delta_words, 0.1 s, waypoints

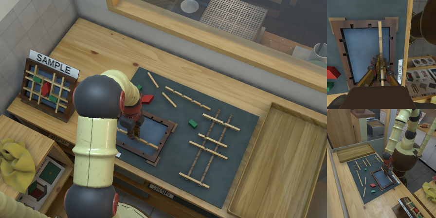R -148 1288 532, -5 99 -10, -45 -11 -89, 7. Camera 1352, -1 89 45, 100 2 0

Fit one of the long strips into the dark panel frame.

R right 1 close 7
